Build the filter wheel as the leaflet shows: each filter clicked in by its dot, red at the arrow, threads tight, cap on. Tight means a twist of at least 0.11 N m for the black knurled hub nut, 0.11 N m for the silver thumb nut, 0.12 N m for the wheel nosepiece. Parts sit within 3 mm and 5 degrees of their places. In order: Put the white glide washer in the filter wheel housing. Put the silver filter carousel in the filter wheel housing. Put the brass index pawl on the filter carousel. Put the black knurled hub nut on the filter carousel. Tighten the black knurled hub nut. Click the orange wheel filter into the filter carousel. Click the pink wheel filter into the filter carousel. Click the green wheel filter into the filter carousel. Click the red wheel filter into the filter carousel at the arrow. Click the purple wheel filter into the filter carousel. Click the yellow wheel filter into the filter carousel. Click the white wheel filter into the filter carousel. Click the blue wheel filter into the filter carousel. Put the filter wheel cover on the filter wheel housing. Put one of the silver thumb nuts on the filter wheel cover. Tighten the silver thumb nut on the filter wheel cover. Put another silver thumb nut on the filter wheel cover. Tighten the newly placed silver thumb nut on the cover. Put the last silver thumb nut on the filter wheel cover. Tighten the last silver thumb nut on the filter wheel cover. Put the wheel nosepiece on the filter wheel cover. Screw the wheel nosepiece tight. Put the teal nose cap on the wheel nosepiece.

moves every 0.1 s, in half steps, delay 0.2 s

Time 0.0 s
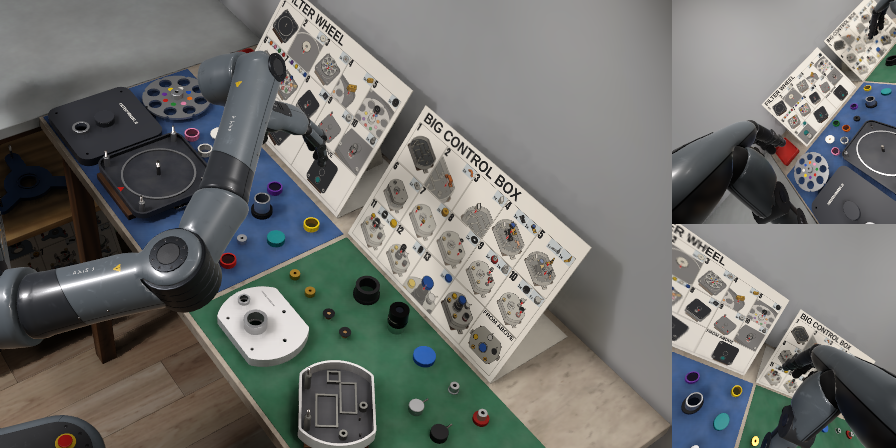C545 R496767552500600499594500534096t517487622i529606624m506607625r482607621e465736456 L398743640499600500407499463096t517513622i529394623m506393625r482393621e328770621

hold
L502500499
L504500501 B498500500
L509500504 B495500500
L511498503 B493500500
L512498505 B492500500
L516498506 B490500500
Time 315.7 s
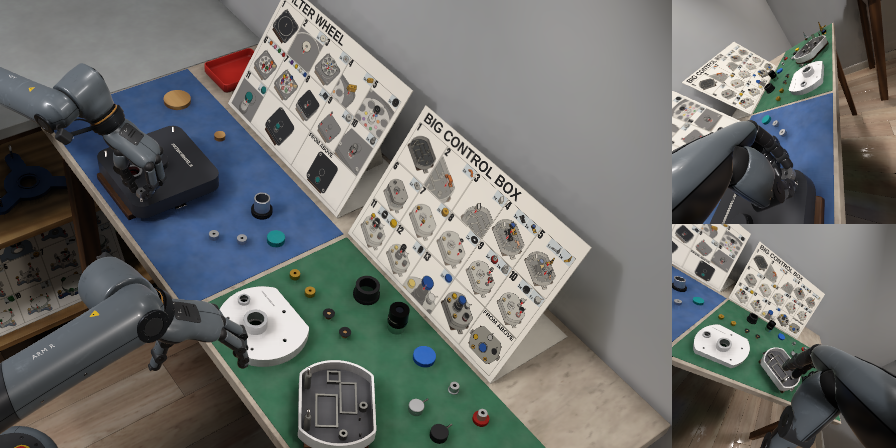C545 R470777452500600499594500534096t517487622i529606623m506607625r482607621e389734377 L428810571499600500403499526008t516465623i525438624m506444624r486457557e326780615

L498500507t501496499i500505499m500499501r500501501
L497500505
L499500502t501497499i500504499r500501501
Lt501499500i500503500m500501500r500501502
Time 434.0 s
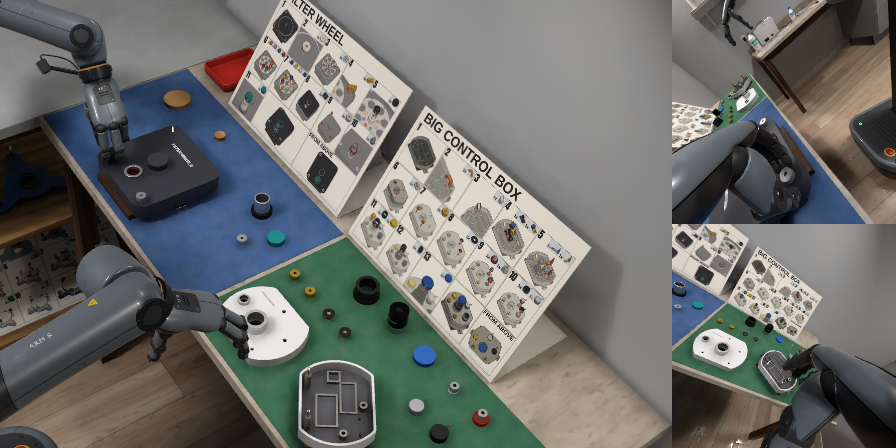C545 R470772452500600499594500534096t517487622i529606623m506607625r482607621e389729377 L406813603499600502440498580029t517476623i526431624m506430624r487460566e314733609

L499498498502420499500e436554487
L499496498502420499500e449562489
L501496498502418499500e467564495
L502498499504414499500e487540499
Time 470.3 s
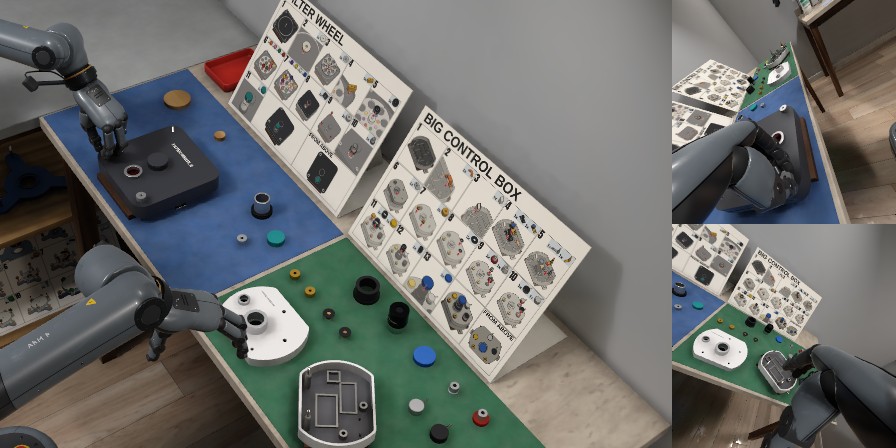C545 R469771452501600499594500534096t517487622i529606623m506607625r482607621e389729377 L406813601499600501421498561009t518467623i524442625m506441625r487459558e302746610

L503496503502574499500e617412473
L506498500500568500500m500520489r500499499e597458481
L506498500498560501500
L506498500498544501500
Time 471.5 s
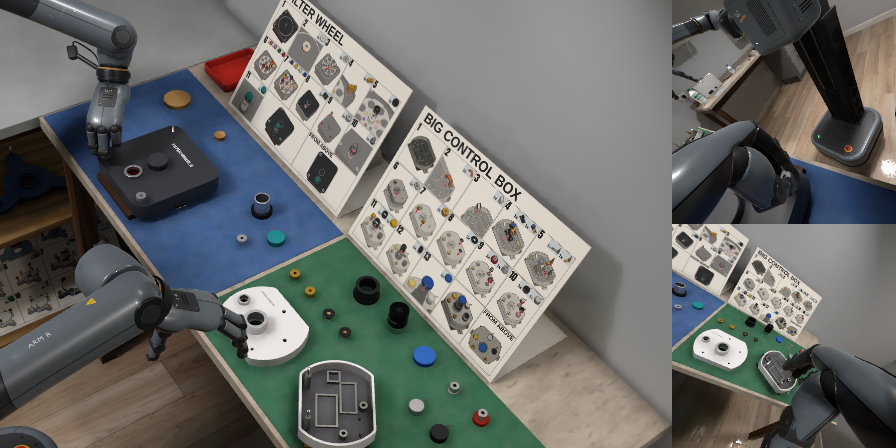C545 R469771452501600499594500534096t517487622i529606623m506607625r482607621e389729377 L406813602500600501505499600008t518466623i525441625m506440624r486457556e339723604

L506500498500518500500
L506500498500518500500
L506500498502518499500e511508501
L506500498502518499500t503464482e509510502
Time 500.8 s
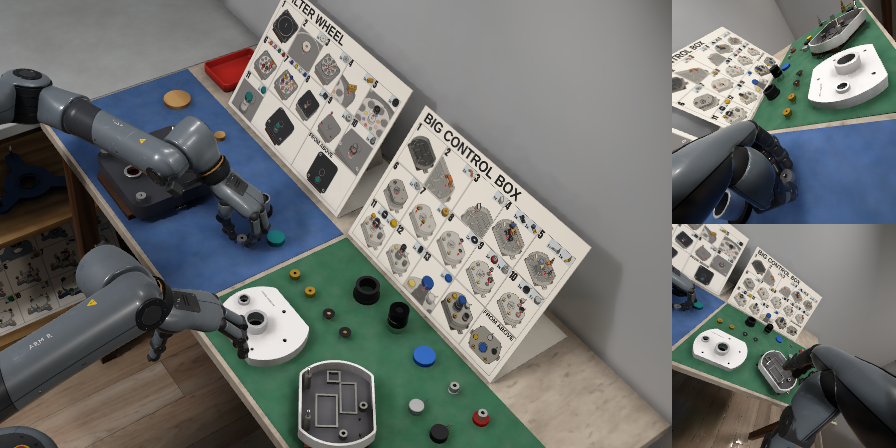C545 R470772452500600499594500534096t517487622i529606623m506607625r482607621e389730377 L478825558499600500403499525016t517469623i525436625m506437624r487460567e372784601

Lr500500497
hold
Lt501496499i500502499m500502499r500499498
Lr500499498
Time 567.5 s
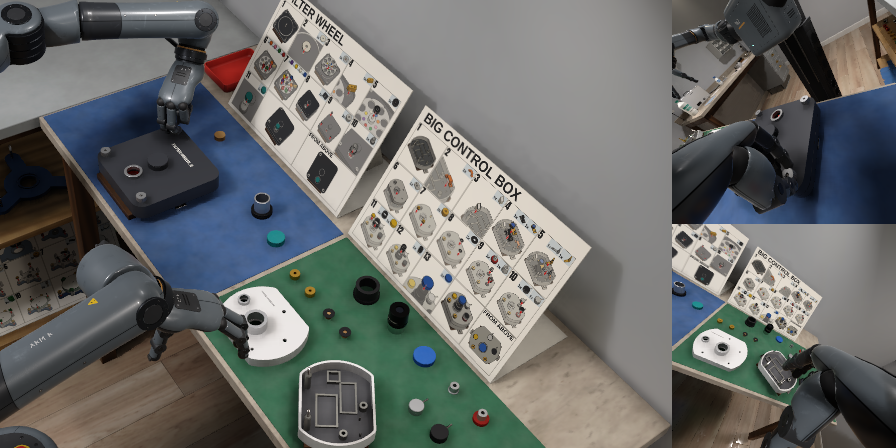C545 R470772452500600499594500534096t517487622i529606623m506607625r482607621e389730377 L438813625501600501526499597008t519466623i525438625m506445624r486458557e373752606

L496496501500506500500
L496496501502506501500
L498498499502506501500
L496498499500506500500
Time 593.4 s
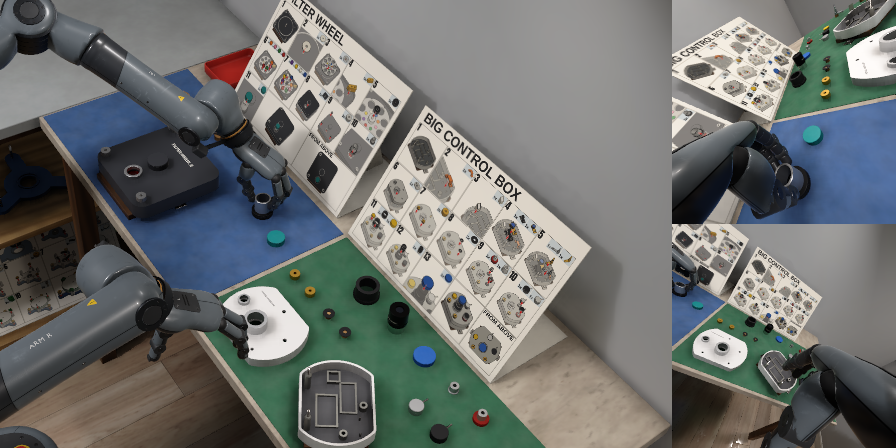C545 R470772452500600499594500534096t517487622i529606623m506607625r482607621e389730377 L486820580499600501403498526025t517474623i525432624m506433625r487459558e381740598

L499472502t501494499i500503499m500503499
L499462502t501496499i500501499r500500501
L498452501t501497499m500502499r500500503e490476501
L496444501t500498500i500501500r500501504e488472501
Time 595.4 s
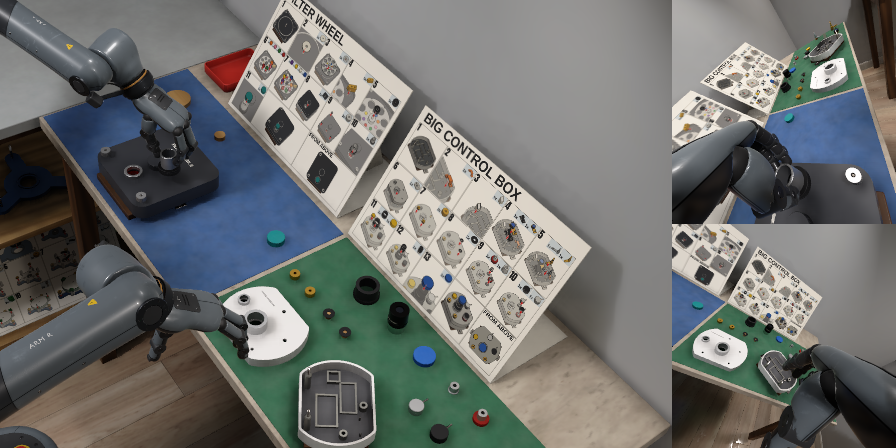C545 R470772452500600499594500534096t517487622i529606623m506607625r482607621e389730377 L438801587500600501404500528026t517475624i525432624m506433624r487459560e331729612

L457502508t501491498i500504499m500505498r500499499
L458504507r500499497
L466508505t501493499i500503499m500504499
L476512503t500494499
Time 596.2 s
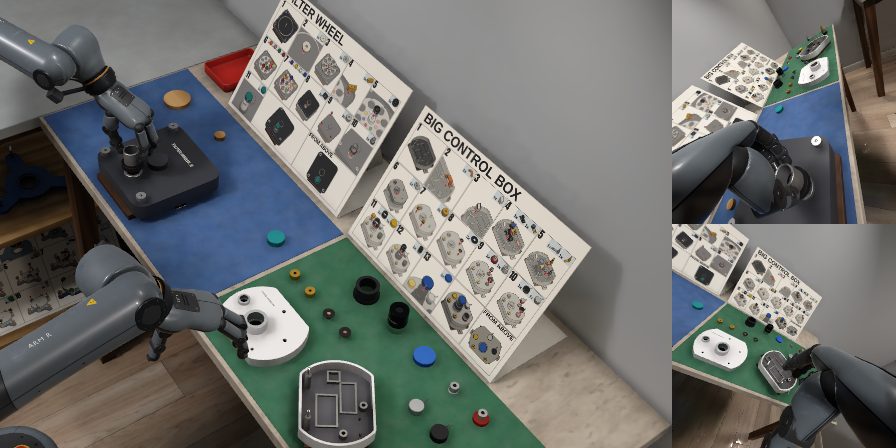C545 R470772452501600499594500534096t517487622i529606623m506607625r482607621e389730377 L422803590499600501404499529025t517474624i525432624m506433624r487458558e313734610

Lt501496499i500501500
Lm500502500r500501502
Lt500497500r500501503
Lt500498500r500501503
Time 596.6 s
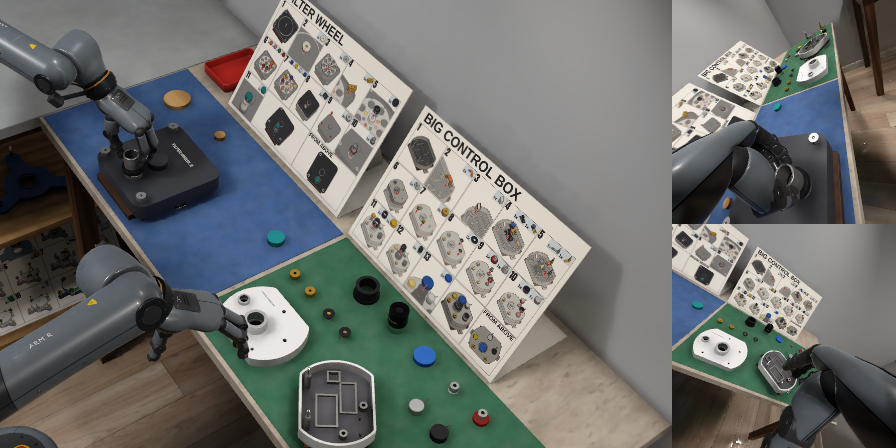C545 R470772452500600499594500534096t517487622i529606623m506607625r482607621e389730377 L422805590499600501404499529026t517475624i525432625m506433624r487458559e314734610

Li500501500m500502499r500501503
hold
L500500500t500498499r500500502
L501502502
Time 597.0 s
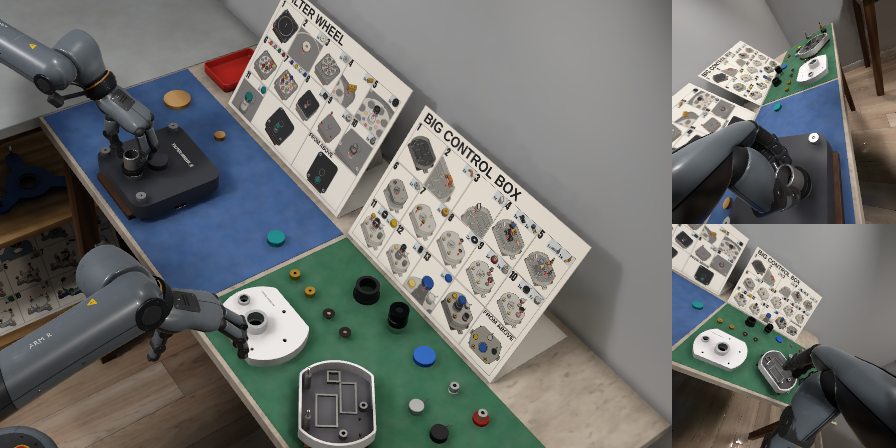C545 R470772452500600499594500534096t517487622i529606623m506607625r482607621e389730377 L422805590499600501404499529027t517475624i525431625m506433625r487459562e314734610

L501504502m500501500
L500504500t500497500r500500501
L500502500t500494499i500502499m500503499r500500499
L500502500r500500498
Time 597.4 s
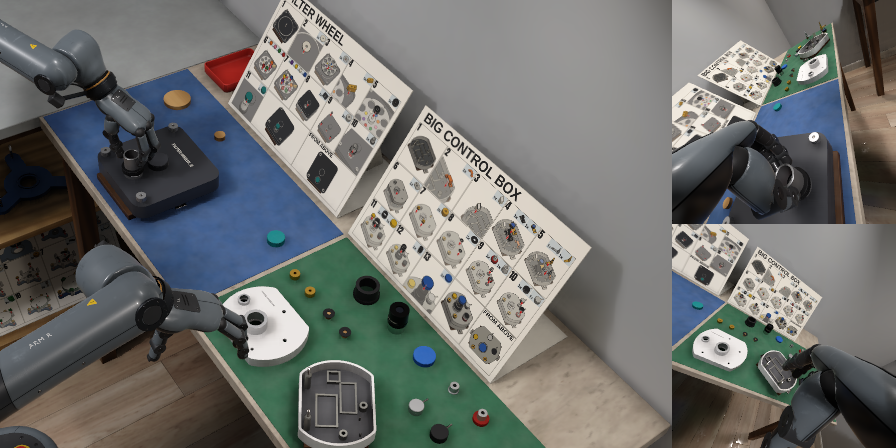C545 R470772452501600499594500534096t517487622i529606623m506607625r482607621e389730377 L422806590499600501404499529027t517475623i525431625m506433625r487459564e314734611

L500504500t500495499r500500497
Li500502500
L501502502t500494499r500499498
L501502502i500503500m500504499r500499498
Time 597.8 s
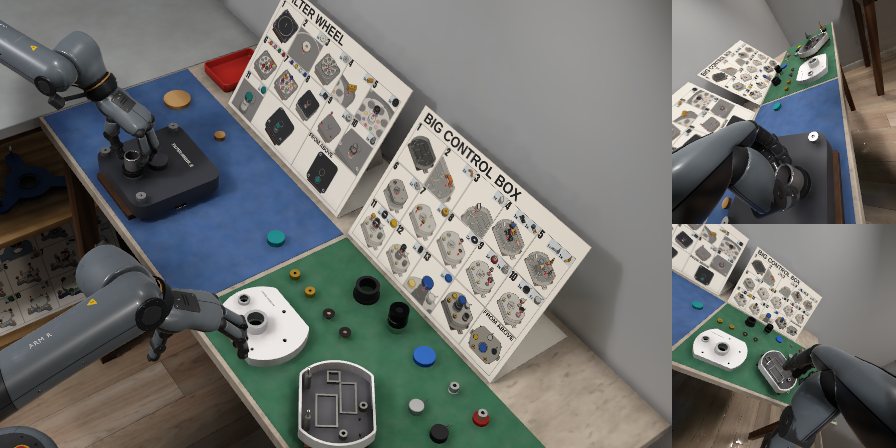C545 R470772452501600499594500534096t517487622i529606623m506607625r482607621e389730377 L422807590499600500404499529026t517475624i525432624m506433625r487459562e314734611

L500502500
L499504498t500496499i500502499m500503499
L499504498t500497499i500501499r500500501
L500502500i500501500m500502500
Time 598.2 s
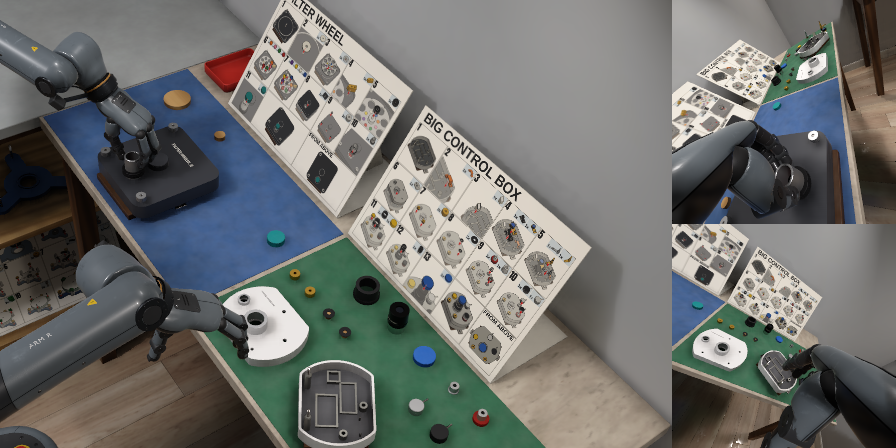C545 R470772452501600499594500534096t517487622i529606623m506607625r482607621e389730377 L422807590499600500404499529026t517474624i525432625m506433625r487458560e315734611

Lt500495499m500502499r500501502
Lt501492499i500503500m500504499r500500501
Lr500500498
Lt501491498
Lt501489498i500504499m500505498r500500497
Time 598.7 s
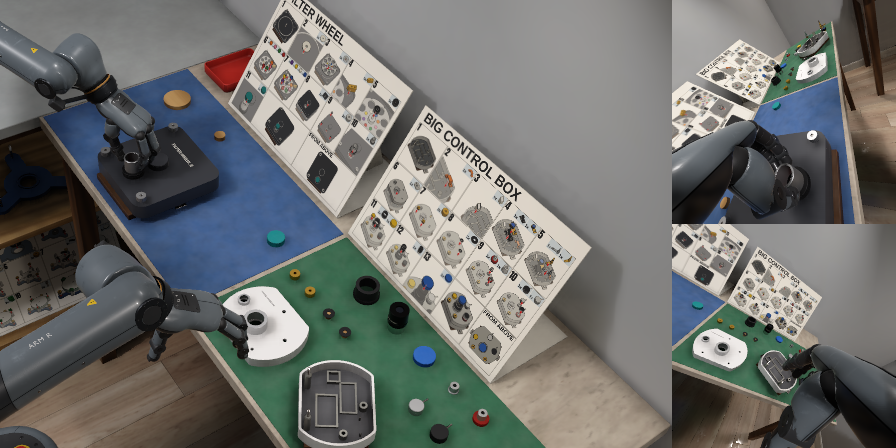C545 R470772452501600499594500534096t517487622i529606623m506607625r482607621e389730377 L422808590499600501404499529025t517474623i525432625m506433625r487459561e315734611

L500502500500502500500i500505499r500499498
L500502500500510500500r500499498
L502500499500518500500
L500502500500530500500r500499499
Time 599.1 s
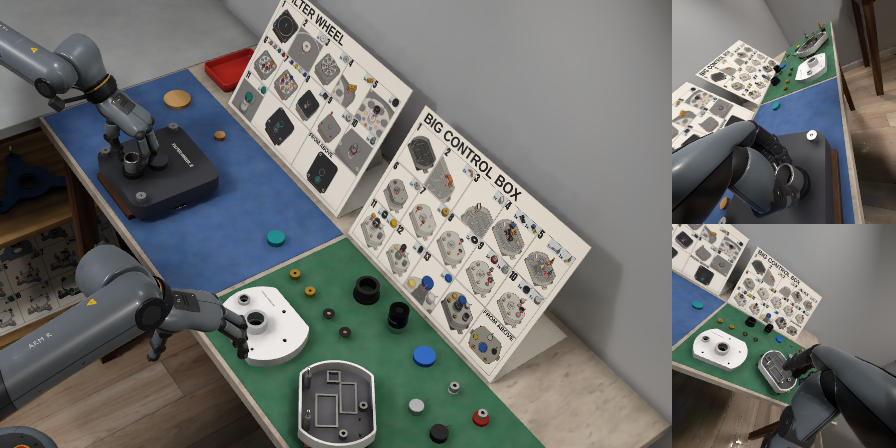C545 R470772452501600499594500534096t517487622i529606623m506607625r482607621e389730377 L422808590499600501405499531025t517474624i525432625m506433624r487458558e315734611

L500502500500542500500t500489497
L501502502501554502500
L501500502501560502500
L502500501500564500500
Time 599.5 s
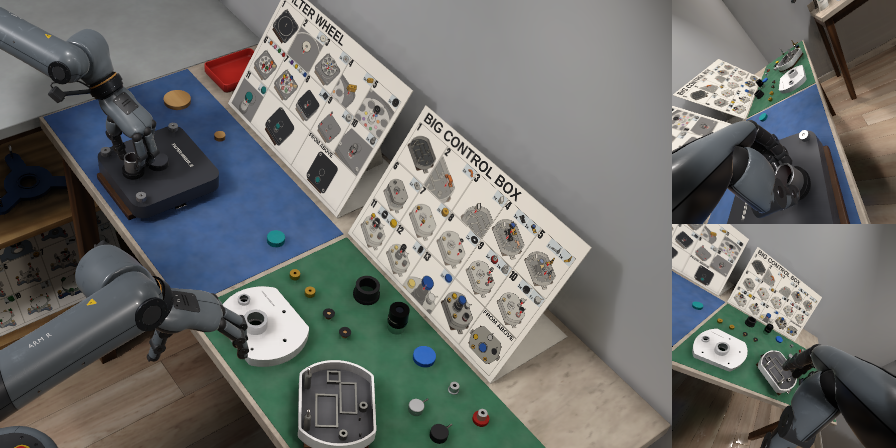C545 R470772452501600499594500534096t517487622i529606623m506607625r482607621e389730377 L422808590499600501416499554024t517474623i525432625m506433624r486457557e318733611

L502502501500564500500e559486502
L500502500500564500500e563488501
L500500500500564500500e560494500
L500500500501564502500
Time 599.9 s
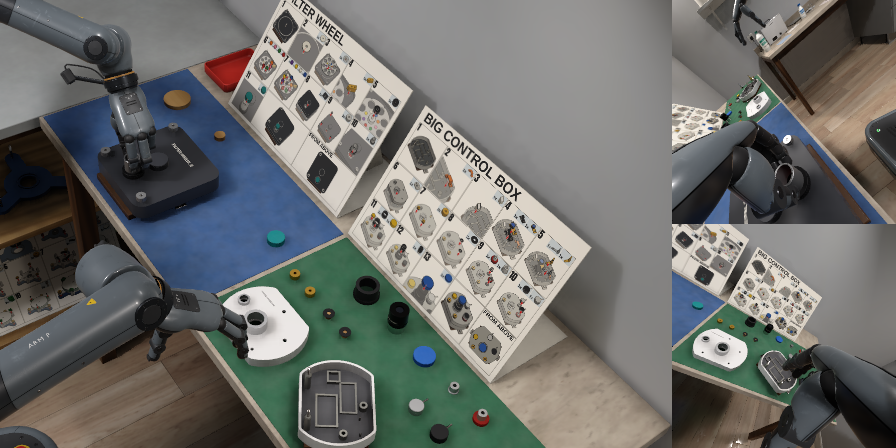C545 R470771452501600499594500534096t517487622i529606623m506607625r482607621e389730377 L422808590500600501450499586024t517474623i525432625m506433624r486457557e329730612

L500500500501564502500
L500500500500564500500
L500500500500564500500
L500500500500564500500e557500488
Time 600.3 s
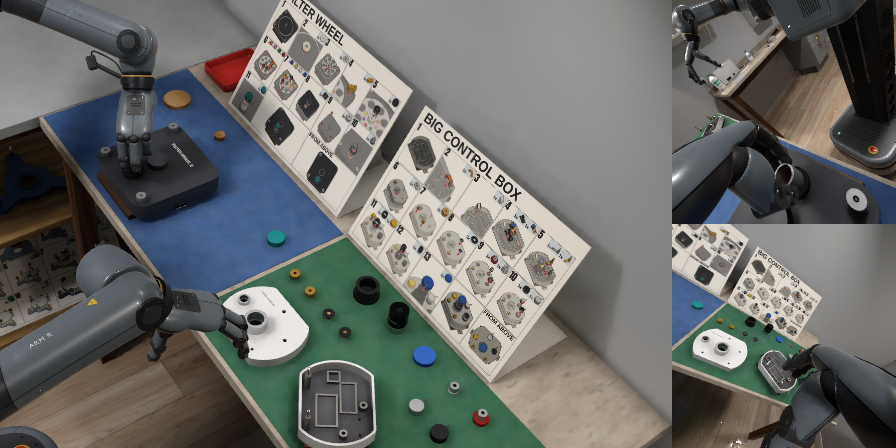C545 R470772452501600499594500534096t517487622i529606623m506607625r482607621e389730377 L422808590500600501496499600024t517474623i525432625m506433624r486457557e341730612

L500500500502564499500
L500500500502564501500
L500502500501564502500
L500502500500562500500e540502487
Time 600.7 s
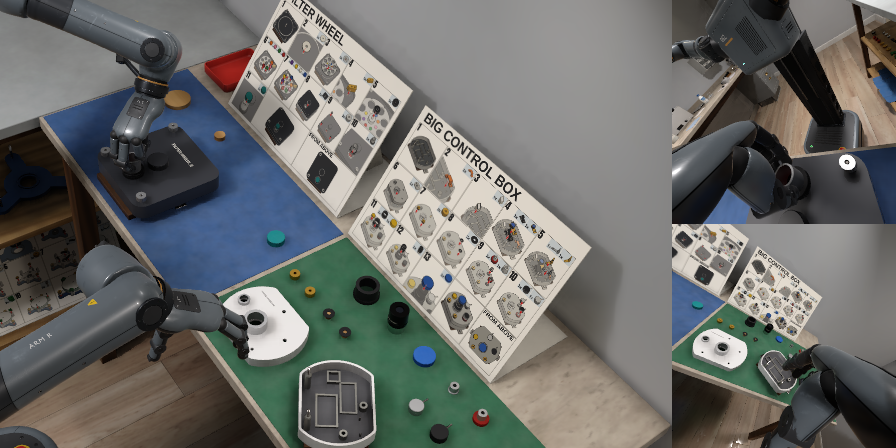C545 R470772452501600499594500534096t517487622i529606623m506607625r482607621e389730377 L423808590501600501543499590024t517474623i525432625m506433624r486457557e353731610

L500500500502562499500e536498486
L500500500502562499500e531498485
L500500500500562500500e526500489
L500500500500556500500e518500491
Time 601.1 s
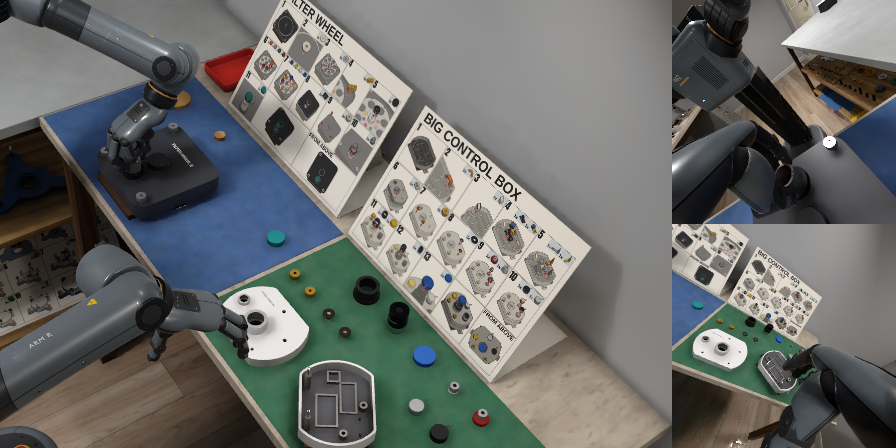C545 R470772452501600499594500534096t517487622i529606623m506607625r482607621e389730377 L423808590501600500580499561024t517474623i525432625m506433624r486457557e362732608

L498500501502546499500e512498492
L498500501502534499500
L498500501500522500500
L498500501500510500500
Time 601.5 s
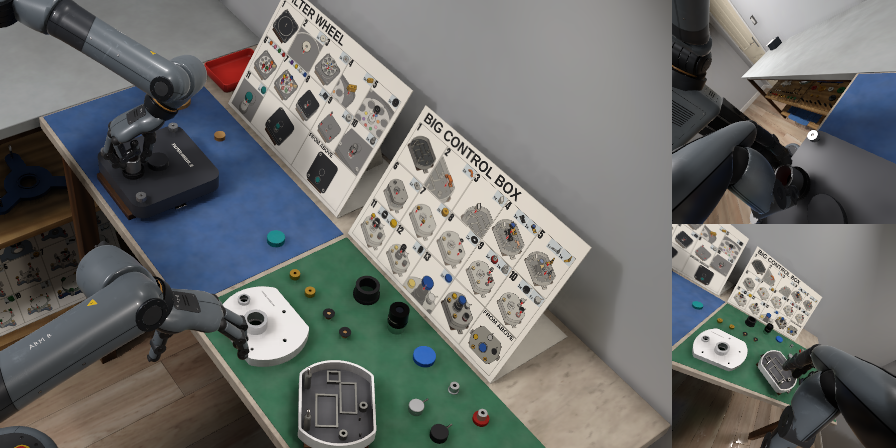C545 R470772451500600499594500534096t517487622i529606623m506607625r482607621e389730377 L423808590502600500597498525025t517474623i525432625m506433624r486457557e366732605

hold
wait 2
Lt501495499i500502499m500503499
Lt499500500i500501500m500501500
Lt500501500i500499500m500499500
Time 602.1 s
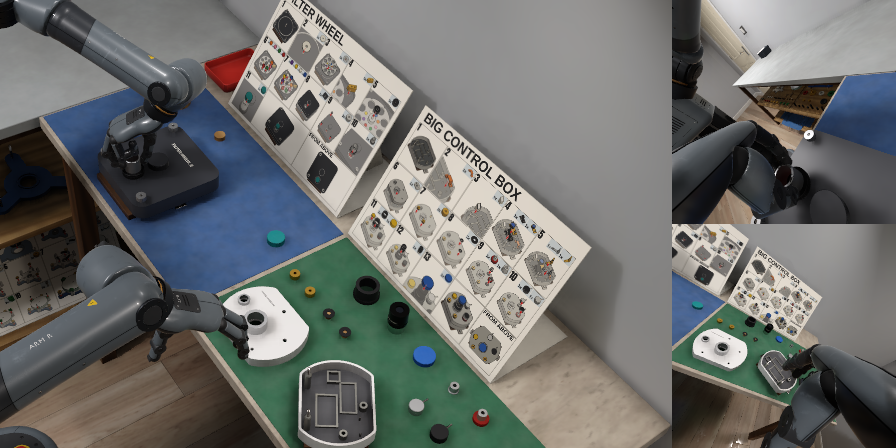C545 R470772452500600499594500534096t517487622i529606623m506607625r482607621e389730377 L423808590501600500598499519025t517475623i525432625m506433624r486457557e366732605

Lt500501500i500498500m500498500
Lt500501500i500497500m500497500
Lt500502500i500497500m500497500
Lt501507500i501493500m500493500r500501504
Lr500501505
Lt500504500i500496500r500501505
Lt500501500i500499500r500501505
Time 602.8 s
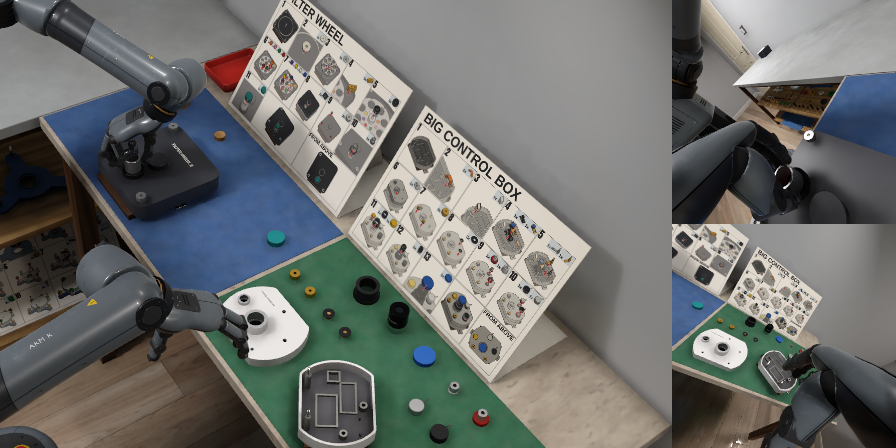C545 R470772452500600499594500534096t517487622i529606623m506607625r482607621e389730377 L423808590501600500598499519035t516479624i526427625m506428624r486457558e366732605

Lr500501504e499508504
Lr500501503e495526512
Lr500501502e492540517
Le492544517
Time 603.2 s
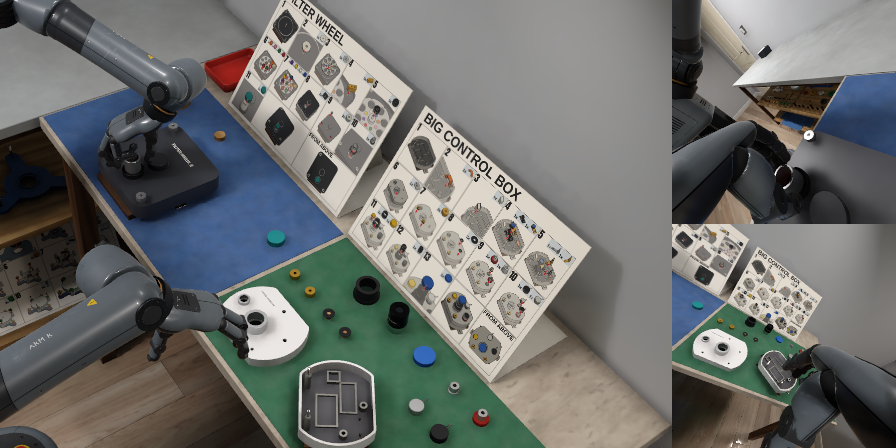C545 R470772452501600499594500534096t517487622i529606623m506607625r482607621e389730377 L423808590502600500598499519042t517483624i526424625m506424624r487459565e366732606

Le494544514
Le495544512
Le495546512
L499500498500498500500e496536507
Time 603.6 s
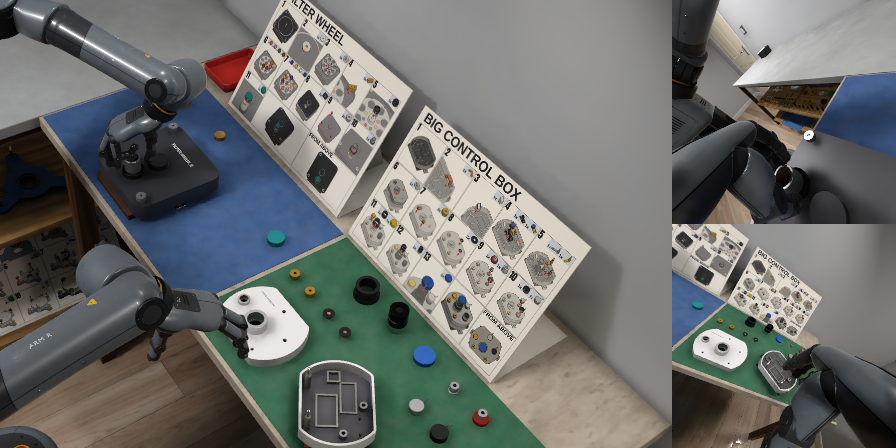C545 R470772452501600499594500534096t517487622i529606623m506607625r482607621e389730377 L423808590501600500598499519042t517483624i526424625m506424624r487460566e364741609

L500502500500486500500e497516503
L502502499500470500500e494500502
L502500499500452500500
L500500500500434500500
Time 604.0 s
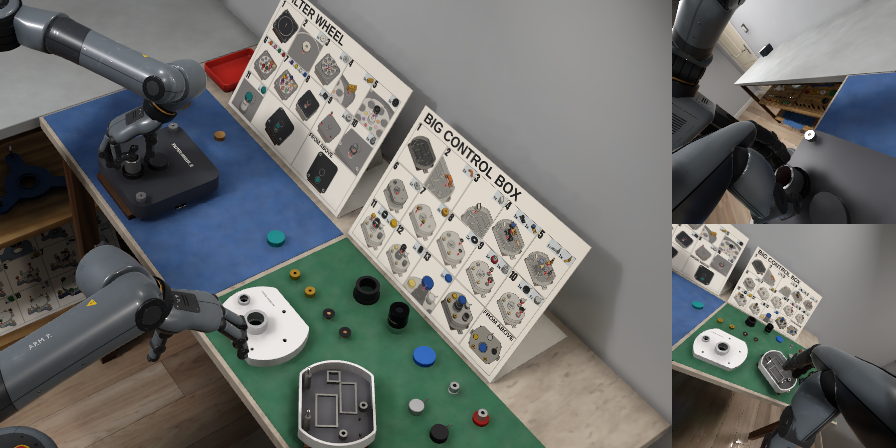C545 R470772452500600499594500534096t517487622i529606623m506607625r482607621e389730377 L423808590501600500597499523042t517483624i526424625m506424624r487460566e363748611

L500498500500418500500
L498500501498408501500
L499500502498404499500e438484517
L498498501499402498500e430476516
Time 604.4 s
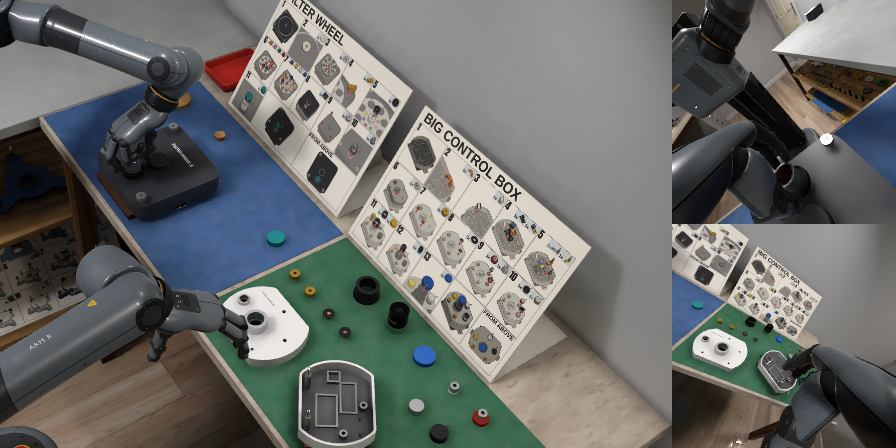C545 R470772452500600499594500534096t517487622i529606623m506607625r482607621e389730377 L423808590501600501576498565042t517483624i526424625m506424624r487460566e359747612

L498498499500402500500e420476512
L496498499499404498500e417478507
L498498501499402498500e413474500
L498500501499402498500
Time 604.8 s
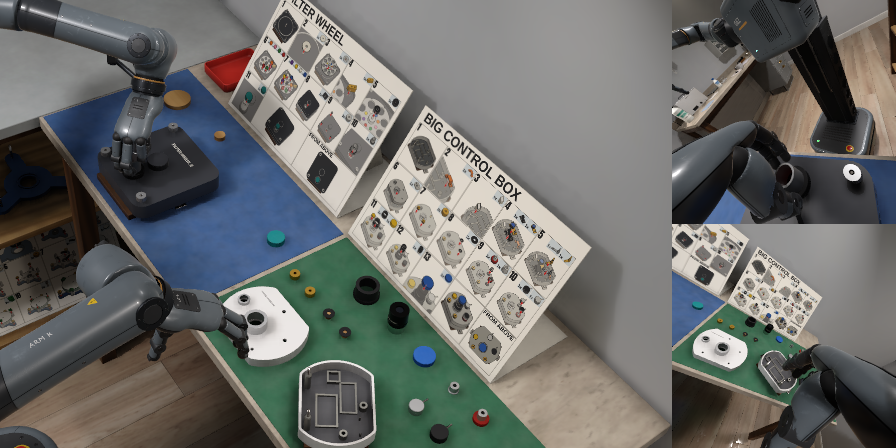C545 R470772452500600499594500534096t517487622i529606623m506607625r482607621e389729377 L422808590500600502513498599042t517483624i526424625m506424624r487460566e344744615

L500500500499402498500
L498500501499406498500
L498500499499412498500
L499500498499420498500
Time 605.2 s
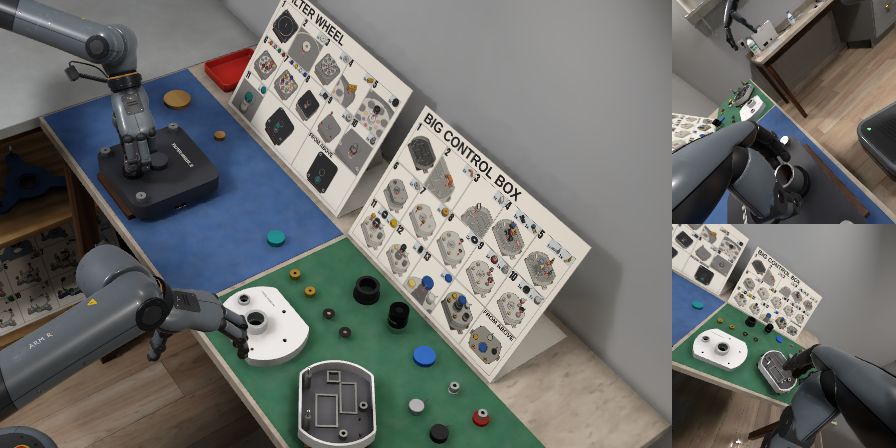C545 R470772452500600499594500534096t517487622i529606623m506607625r482607621e389730377 L422808590499600502444498583042t517483624i526424625m506424624r487460566e326738614

L499500496499424498500
L499502496501428498500
L499500496501430498500
L501498496501448498500
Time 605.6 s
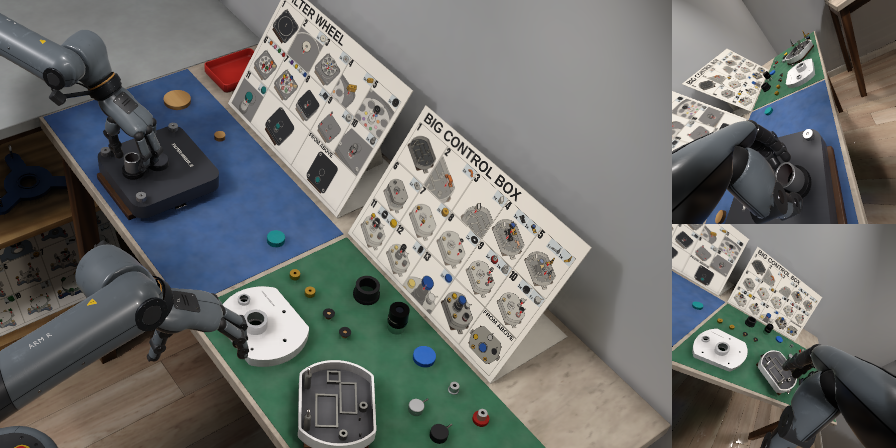C545 R470772452500600499594500534096t517487622i529606623m506607625r482607621e389730377 L422808590498600501406498534042t517483624i526424625m506424624r487460566e315736611

L501500496499468498500
L501500498499480498500
L500502500500482500500
L500500500500482500500
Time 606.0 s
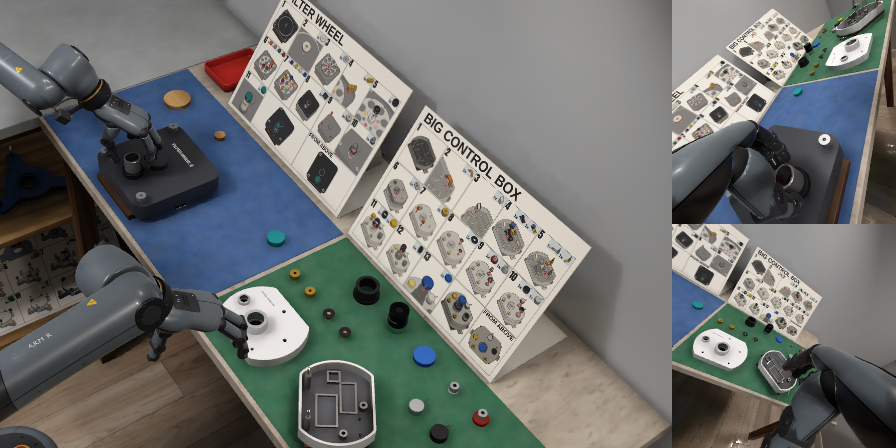C545 R470772452500600499594500534096t517487622i529606623m506607625r482607621e389730377 L422808589499600500400499496042t517483624i526424625m506424624r487460566e313736611

L500500500500482500500
L500500500500482500500e504512505
L500500500500482500500e504518505
L498502499501480502500e504522507
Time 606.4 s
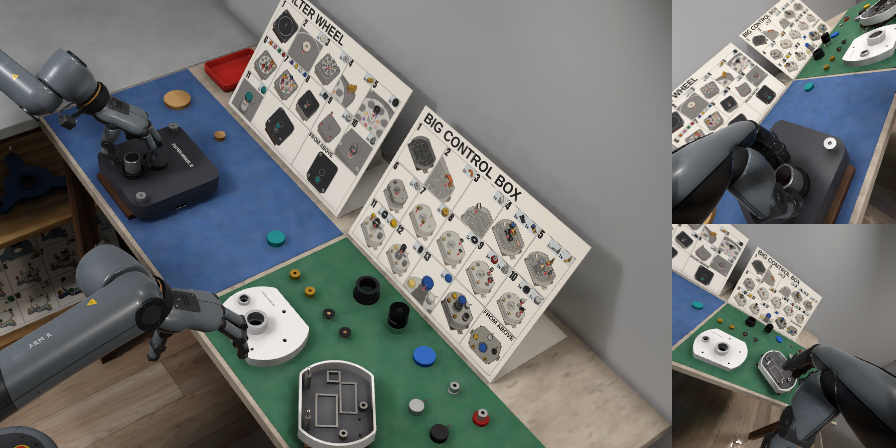C545 R470772452501600499594500534096t517487622i529606623m506607625r482607621e389730377 L422808589499600500402499482042t517483624i526424625m506424624r487460566e314736611

L500500500500480500500e507524509
L502500499502476499500e510544514
L502500499502458499500e520594521
L500498500500446500500e533614520
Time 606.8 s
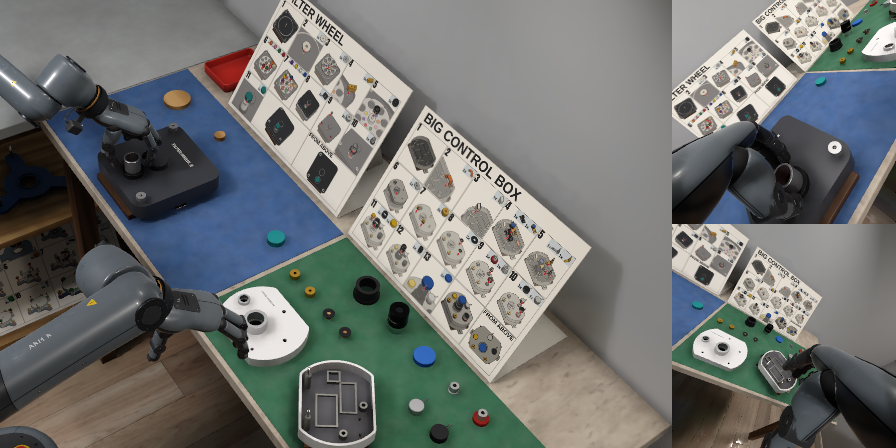C545 R470772452501600499594500534096t517487622i529606623m506607625r482607621e389730377 L422808589498600500405498468042t517483624i526424625m506424624r487460566e315741613

Re502504499 L499498502500454500500e532584512
L500498500500472500500
L499500498501488502500
hold
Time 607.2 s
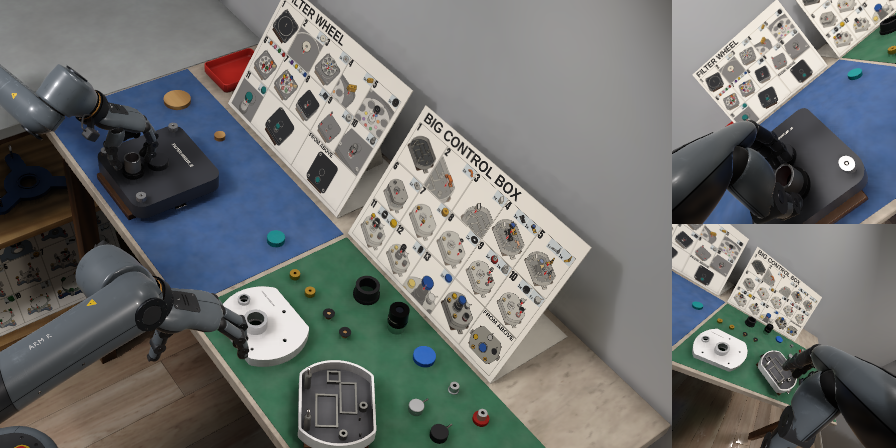C545 R470771452501600499594500534096t517487622i529606623m506607625r482607621e389731377 L422808589499600499421499439042t517483624i526424625m506424624r487460566e320759616

hold
hold
Lt500495500i500505500m500504500
Lt500490500i499510500m500510500
Lt500497500i500501500m500501500
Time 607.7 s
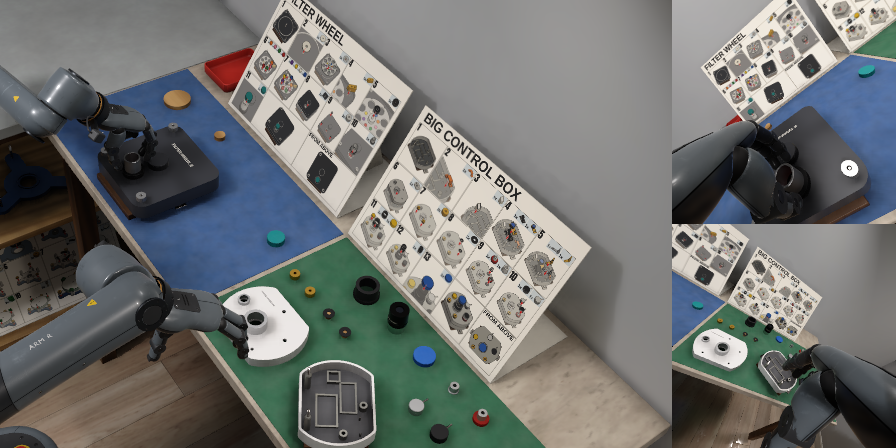C545 R470772452500600499594500534096t517487622i529606623m506607625r482607621e389731377 L422808589498600499424498435042t517483624i526424625m506424624r487460566e322761616

Lt501492499i500504499m500503499r500500499
Lt500498500i500505500m500504500r500500501
Lt500497500i500505500m500504500
Lt500502500i500499500m500501500r500500501
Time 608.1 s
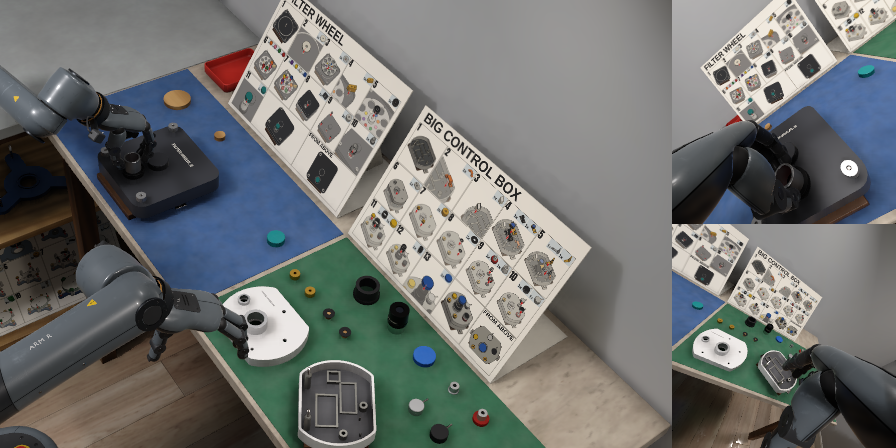C545 R470772452500600499594500534096t517487622i529606623m506607625r482607621e389731377 L422808589498600499424498435030t517476623i526429625m506429624r487460566e322761616

Lt500493499i500503499m500502499r500500499
Lt501485496i499507498m500505498r500500497
Lt502480494i499510497m500508497
L500500500500504500500r500500497
L501500502499516498500t502482495i499510497m500508497r500500497
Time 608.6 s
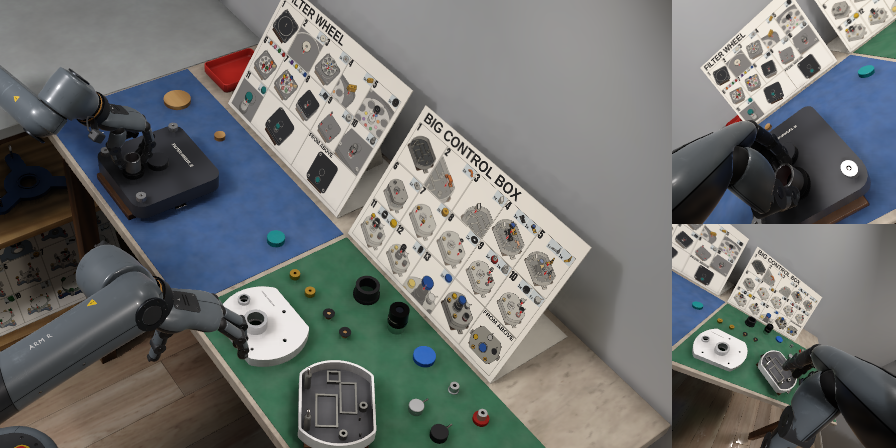C545 R470772452500600499594500534096t517487622i529606623m506607625r482607621e389731377 L422808589498600499424498435025t517474623i525432625m506432624r487460566e322761616

L501500502499530498500i499510498r500500497
L501500502500548500500r500500497
L501502502500566500500r500500497
L498502501500580500500
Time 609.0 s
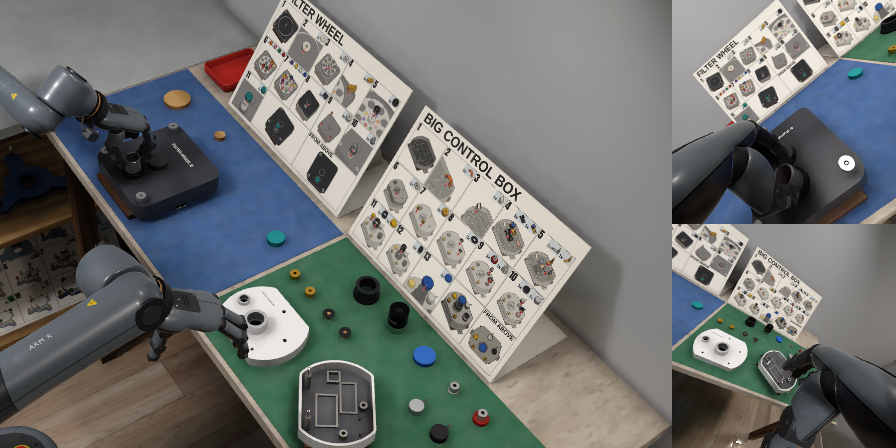C545 R470772452501600499594500534096t517487622i529606623m506607625r482607621e389731377 L422808589499600499417499444024t517473623i525433624m506433624r487460562e318757616

L498502501500588500500r500499498
L501502502500584500500
L501500504500578500500
L501500504500580500500r500499498
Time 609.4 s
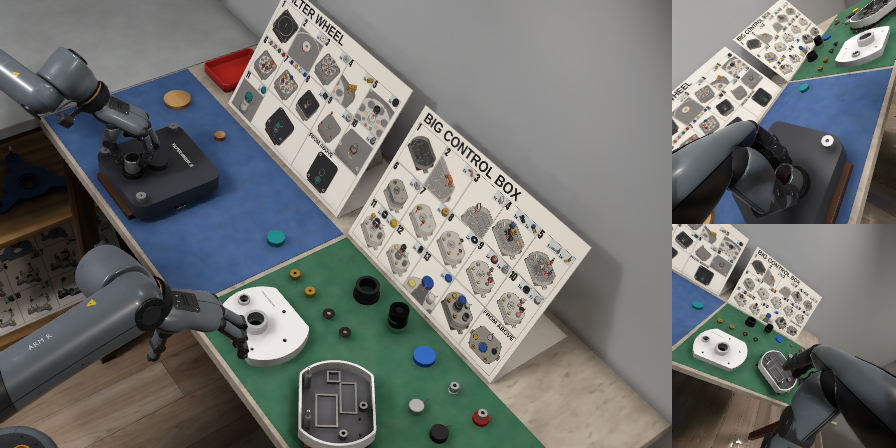C545 R470772451501600499594500534096t517487622i529606623m506607625r482607621e389731377 L421808589498600501400498497024t517473623i525432625m506433624r487460559e312740611

L501502502498584501500e529580523
Re498494501 L502502501498586501500e546592522
L502502499498590501500e561594518
Re500496500 L502502499500592500500e577584509
